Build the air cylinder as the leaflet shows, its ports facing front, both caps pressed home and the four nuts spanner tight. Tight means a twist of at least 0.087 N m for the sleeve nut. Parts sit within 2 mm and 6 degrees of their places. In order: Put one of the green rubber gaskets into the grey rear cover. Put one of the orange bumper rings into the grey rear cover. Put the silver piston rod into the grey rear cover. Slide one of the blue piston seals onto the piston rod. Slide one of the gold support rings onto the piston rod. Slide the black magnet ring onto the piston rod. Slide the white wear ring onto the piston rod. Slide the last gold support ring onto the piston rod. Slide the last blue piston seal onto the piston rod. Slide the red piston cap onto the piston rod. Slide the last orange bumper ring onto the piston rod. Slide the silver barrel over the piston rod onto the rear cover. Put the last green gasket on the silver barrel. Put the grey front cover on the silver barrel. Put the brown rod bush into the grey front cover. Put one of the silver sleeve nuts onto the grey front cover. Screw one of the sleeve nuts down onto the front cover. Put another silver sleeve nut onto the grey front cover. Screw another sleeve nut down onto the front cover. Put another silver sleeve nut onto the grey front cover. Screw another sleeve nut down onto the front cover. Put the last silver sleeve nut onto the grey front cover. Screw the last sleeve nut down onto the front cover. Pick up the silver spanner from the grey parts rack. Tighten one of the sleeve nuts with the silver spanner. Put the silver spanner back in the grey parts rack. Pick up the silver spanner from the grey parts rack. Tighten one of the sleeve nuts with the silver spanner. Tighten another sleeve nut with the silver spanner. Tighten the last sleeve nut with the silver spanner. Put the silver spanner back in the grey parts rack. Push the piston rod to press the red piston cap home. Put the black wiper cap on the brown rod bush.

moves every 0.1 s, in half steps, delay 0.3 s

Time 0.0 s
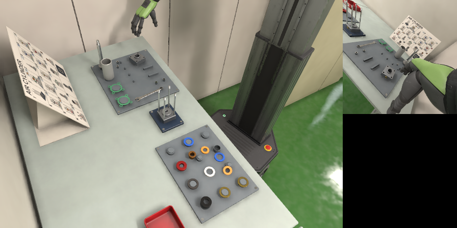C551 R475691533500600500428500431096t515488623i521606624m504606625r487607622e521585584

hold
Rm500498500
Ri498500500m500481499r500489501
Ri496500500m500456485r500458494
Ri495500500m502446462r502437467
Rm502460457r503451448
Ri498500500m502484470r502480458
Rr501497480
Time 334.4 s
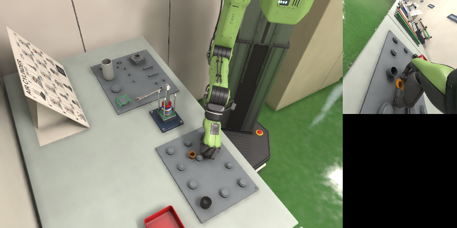C551 R536723382468594495513499401015t517525607i518567607m506544569r490540562e557685479

R499486499m500500497r500501498e500484500
R499472499t500502499m500501498e500468500
R500466500t500501499i500497499m500501500r500501500e500462500
R501476501m500500502e500474500
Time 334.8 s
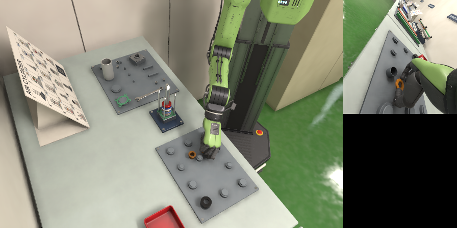C551 R536722382468595495513500401015t517525607i518567608m506544566r490541559e557684479

Rr500500501
Rr500500502
hold
hold
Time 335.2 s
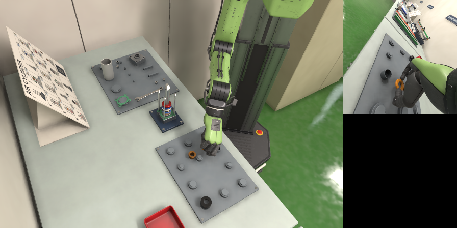C551 R536717382468594495513500401015t517525607i517567608m506544567r490542559e557678479

hold
R500496500
R500488500e499488499
R499472499e499472499
R500458500e499460499
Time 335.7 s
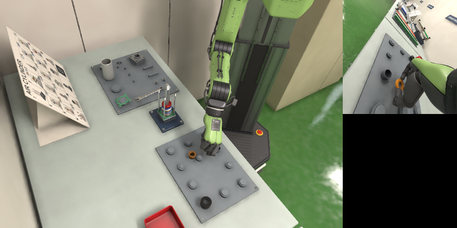C551 R536717382468594495513500401015t517525607i517567608m506544567r490542560e557678479

R500448500e499456499
R501448501e499456499
R500454500e499456499
R500458500e500456500
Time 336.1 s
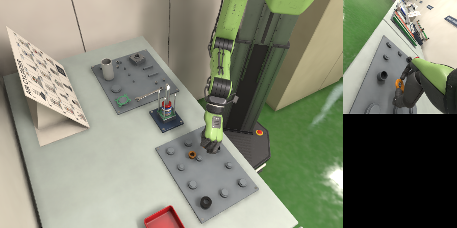C551 R536710382468594495513500401015t517525607i517567608m506544567r490542560e557671479

R500456500e499456499
R500456500e500456500
R500456500e500456500
R500458500e500456500
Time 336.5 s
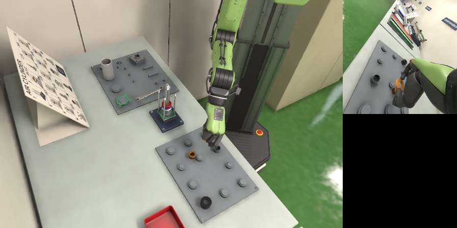C551 R536700382467594495513500401015t517525607i517567608m506544567r490542560e557662479

R500460500e500456500
R500470500e500458500
R500486500e500474500
hold
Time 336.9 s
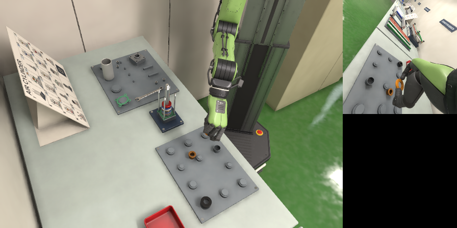C551 R536691382467594495513500401015t517525607i517567608m506544567r490542560e557653479

hold
hold
hold
R493492507499504499500
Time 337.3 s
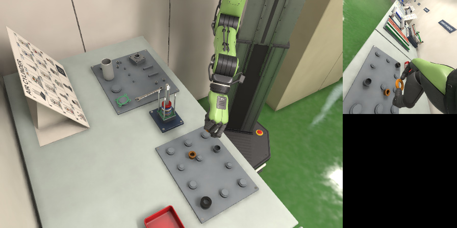C551 R536688382468594495513500401015t517525607i517567608m506544567r490542560e557649479

R482488517499510499500
R470482527499514499500
R461478535497518497500
R453474541497522497500
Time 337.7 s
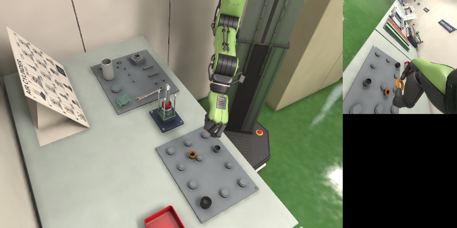C551 R536688383468595495512499401015t517525607i517567608m506544567r490542560e556649480

R450472547499522499500
R450470547497522500500
R450472547497522500500
R450472549499522501500
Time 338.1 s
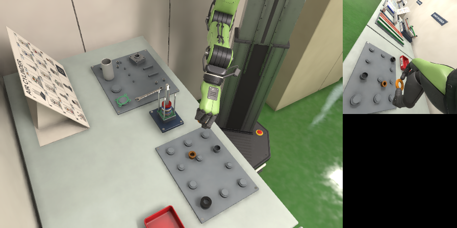C551 R527683391469595498498497400015t517525607i517567608m506544567r490542560e547649488

R450470549499520501500
R452472551497520503500
R452474551499520504500
R452476551502520504500
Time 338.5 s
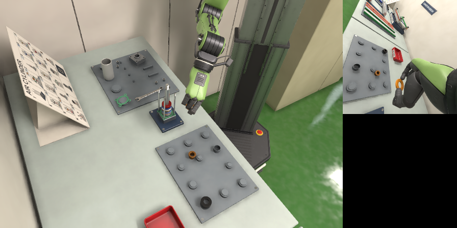C551 R517677401469595501482495402015t517525607i517567608m506544567r490542560e536646497

R453480552503520505500
R457492550504520504500
R463504547506518503500
R471510538507514501500
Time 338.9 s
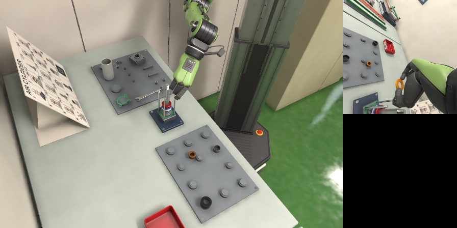C551 R507672412467594505468494405015t517525607i517567608m506544567r490542560e524639506

R480508528506510503500
R489504515
hold
hold
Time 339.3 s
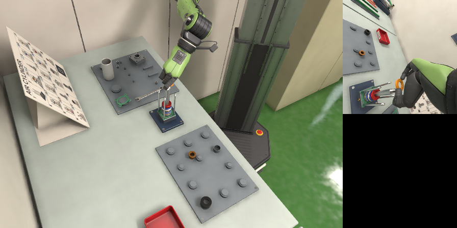C551 R500672421467594512458497409015t517525607i517567608m506544567r490542560e518634511

hold
R503502500
R506506500501498499500
R503512500
R501516499500496500500
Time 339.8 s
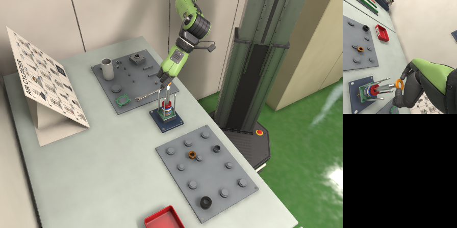C551 R499673422467593513457498410015t517525607i517567608m506544567r490542560e517633511

R501518501500494500500
R501520501500492500500
R501520501500494500500
R500516500500494500500
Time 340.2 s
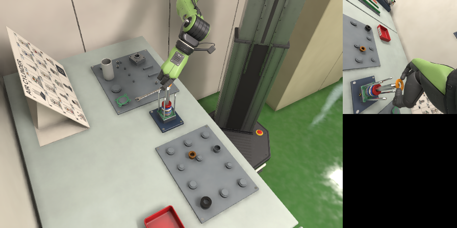C551 R500676422467593513460498409015t517525607i517567608m506544567r490542560e519634512

R501512499
R501510499500498500500
hold
hold
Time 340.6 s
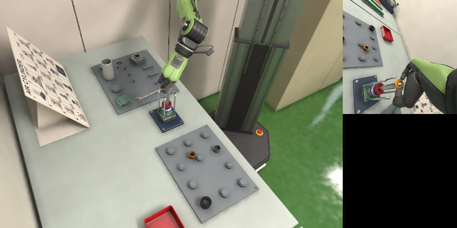C551 R499679422466593512463498407015t517525607i517567608m506544567r490542560e520635513

hold
R500500500499494501500
R500502500499490504500
R500504500500492503500
R501506501
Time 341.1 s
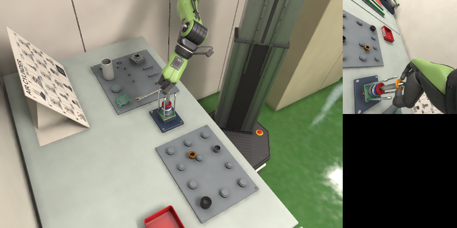C551 R500680422466593511465498406015t517525607i517567608m506544567r490542560e520635513

R501506501500498500500
hold
R500502500500498500500
hold
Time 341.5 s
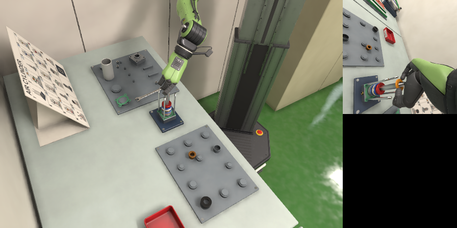C551 R499681422464593509469498405015t517525607i517567608m506544567r490542560e520634515

hold
hold
Rt499500500i500498499
Rt500499500i500499500
Rt500498500i500502500
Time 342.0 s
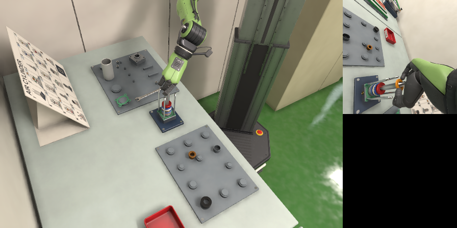C551 R499681422464593509469497405015t517525607i517567608m506544567r490542560e520634515

Rt500497500i500504500
Rt499496500i499506500
Rt500498500m500500504r500499503
Rm500500505r500499504
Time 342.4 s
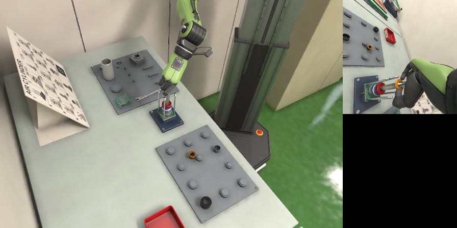C551 R499681422464593509469498405018t517523607i517569608m506544567r490542560e520634515

Rm500500505r500499504
R500498500
R499494499500502500500m500500503
R499486499500506500500m500500503
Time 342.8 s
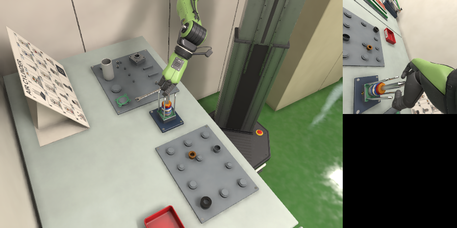C551 R500681422464593509470497405022t517521607i516573608m506544571r490540564e520634515

R500474497500508500500
R501470499500510500500r500500501
R501470501500510500500
R501476501
